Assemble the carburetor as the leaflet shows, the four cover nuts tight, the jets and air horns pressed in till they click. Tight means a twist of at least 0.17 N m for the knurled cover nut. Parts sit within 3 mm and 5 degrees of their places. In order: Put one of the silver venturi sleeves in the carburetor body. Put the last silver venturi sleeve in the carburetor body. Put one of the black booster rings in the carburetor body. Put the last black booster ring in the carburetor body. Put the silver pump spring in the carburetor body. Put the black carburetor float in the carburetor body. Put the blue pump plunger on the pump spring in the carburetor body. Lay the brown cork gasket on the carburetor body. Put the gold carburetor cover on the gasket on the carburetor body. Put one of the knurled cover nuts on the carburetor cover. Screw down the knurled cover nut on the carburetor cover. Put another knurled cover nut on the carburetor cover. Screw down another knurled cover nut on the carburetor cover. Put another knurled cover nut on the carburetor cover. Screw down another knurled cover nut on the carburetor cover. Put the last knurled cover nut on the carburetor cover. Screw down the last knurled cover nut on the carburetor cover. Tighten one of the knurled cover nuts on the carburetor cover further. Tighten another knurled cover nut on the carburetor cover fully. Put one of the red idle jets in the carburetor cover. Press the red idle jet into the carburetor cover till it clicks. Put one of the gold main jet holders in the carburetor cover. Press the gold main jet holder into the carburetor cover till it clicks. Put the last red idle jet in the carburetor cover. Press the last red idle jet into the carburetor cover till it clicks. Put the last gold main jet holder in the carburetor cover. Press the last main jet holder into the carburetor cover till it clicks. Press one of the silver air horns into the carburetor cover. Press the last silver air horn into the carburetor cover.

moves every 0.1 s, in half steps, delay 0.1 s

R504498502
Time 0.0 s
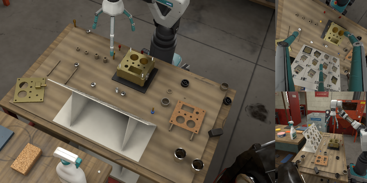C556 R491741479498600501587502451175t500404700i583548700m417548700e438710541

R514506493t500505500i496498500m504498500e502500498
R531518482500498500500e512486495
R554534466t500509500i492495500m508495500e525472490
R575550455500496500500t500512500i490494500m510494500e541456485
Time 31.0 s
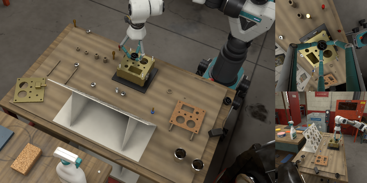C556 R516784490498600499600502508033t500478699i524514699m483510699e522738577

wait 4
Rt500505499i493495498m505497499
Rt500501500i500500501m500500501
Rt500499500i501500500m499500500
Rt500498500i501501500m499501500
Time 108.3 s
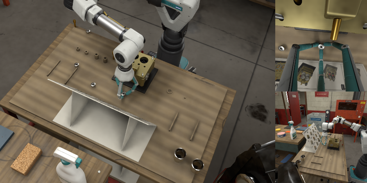C556 R505806450498600501565502424020t500484699i514508699m486508699e449729524

Rt500512495i484490493m516491493
Ri485491494m515491494
hold
Rt500510497
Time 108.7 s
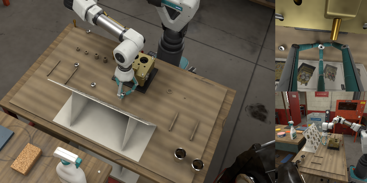C556 R505806450498600501565502424017t500485698i513508699m487508698e449729524

hold
hold
R502478500500480500500e502490502
R502454500500456500500
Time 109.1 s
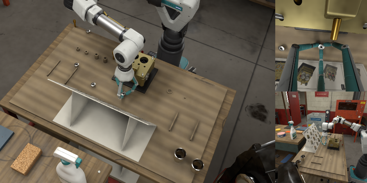C556 R505806450498600501566502425017t500485698i513508699m487508698e449729524

R504426500500432500500
R506410502500418500500
R508394501500408502500
R510384503500404502500e516464499
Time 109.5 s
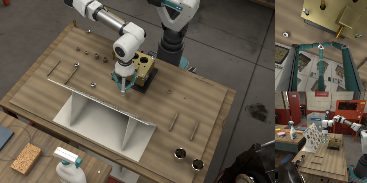C556 R505793450498600500590502457017t500485698i513508699m487508698e450725524

R513376507500404502500
R515374509502404500500
R517374511502404500500
R521376513502402500500e526450500
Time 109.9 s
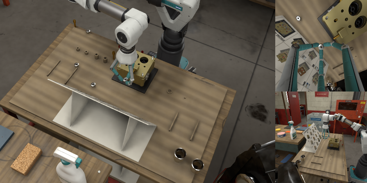C556 R506774451498600499600502509017t500485698i513508699m487508698e453719524

R527374516500402502500e537424512
R531372518500402502500e545408517
R538372522500402502500e551406519
R546380523500402500500e553412519
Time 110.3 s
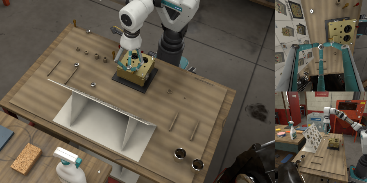C556 R510754454498600498581503558017t500485698i513508699m487508698e460706526

R560406530500404500500e547432513
R571444535500404500500i485490494m515492494e530462506
R567502536500404500500e505504490
R554554530500402500500e481540481
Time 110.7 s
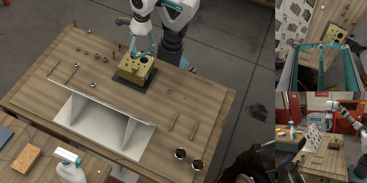C556 R519743459499600497540503591017t500485698i513508699m487508698e466697528

R538594522502402500500e468566472
R525610514502404500500e462578472
R519608511502404500500e464584470
R513598507500404498500e464582476
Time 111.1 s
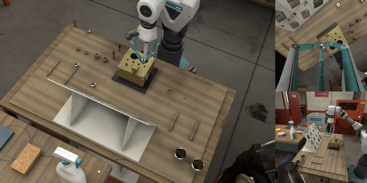C556 R523759461500600498488502599017t500485698i513508699m487508698e461708524

R510584503500402498500
R506570502500406498500
R504558502500420500500
R502546500500440500500
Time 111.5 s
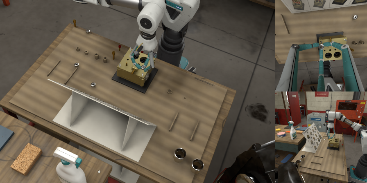C556 R524772461502600499441502581017t500485698i513508699m487508698e457719520

R502528500500464500500
hold
hold
hold
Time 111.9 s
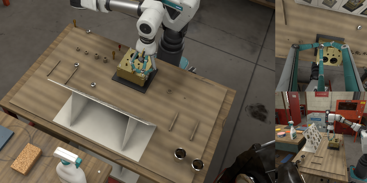C556 R524775461502600499429502571017t500485698i513508699m487508698e457723519

R504498502498498500500
hold
hold
R502498500
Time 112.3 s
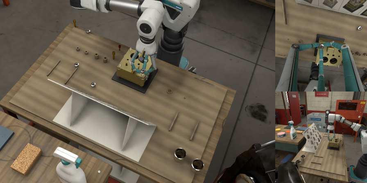C556 R524775461502600498429503570017t500485698i513508699m487508698e456723519

Ri484491494m514490495
hold
hold
Rm516492494
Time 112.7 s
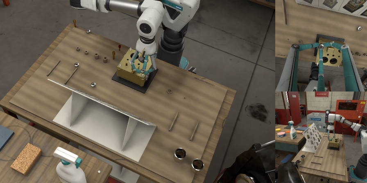C556 R524776461502600498429503570017t500485698i512508699m486507699e456723519

R504500502
R504504502e502496500
R504506502
R504506500500500502500
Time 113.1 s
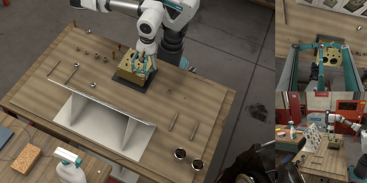C556 R524776461502600498429503570017t500485698i513508699m487507699e456723519

R502504500
R504504500
R504504500
R504504500t500509498i486490494
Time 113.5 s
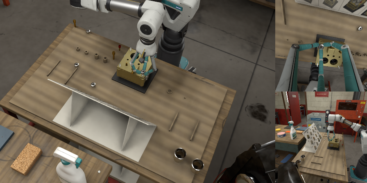C556 R524777461502600498429502570017t500485698i513508699m487507699e457723519

R502504500
R502504502
R502506502
R502498500
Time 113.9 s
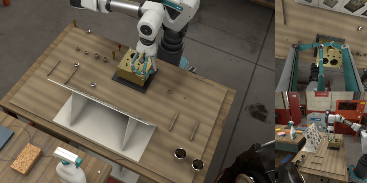C556 R524778461502600498429502570017t500484699i513507698m487507698e456723519

Rt500511496
hold
hold
hold
